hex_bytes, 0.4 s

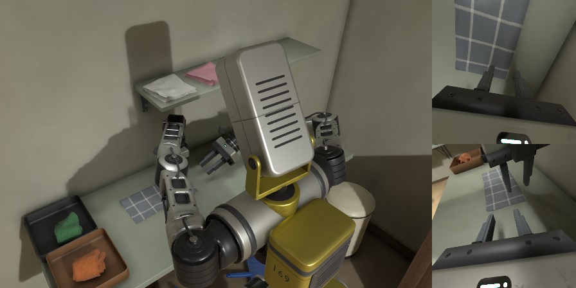R -37 868 1006, -77 47 -44, -49 0 87, 41. L -155 875 995, -8 100 -3, -61 -3 79, 41. Base. Camera 917, 0 60 80, 100 0 0

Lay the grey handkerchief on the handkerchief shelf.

80180680080D7FD804A188027FA8148097F5802980800800800
